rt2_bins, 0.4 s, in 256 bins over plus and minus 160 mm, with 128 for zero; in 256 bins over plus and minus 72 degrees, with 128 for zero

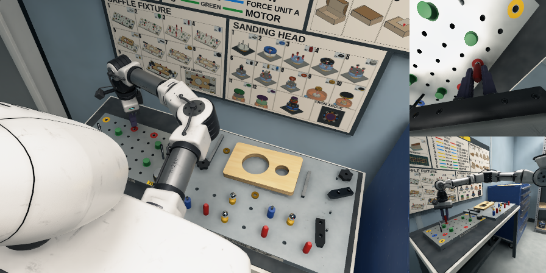R 754 349 66, 0 0 -100, 70 71 0, 16. Base. Camera 97 -208 887, 62 27 -74, 39 -92 0

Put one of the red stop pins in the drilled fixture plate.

0 128 128 120 128 128 128 239 128 128 128
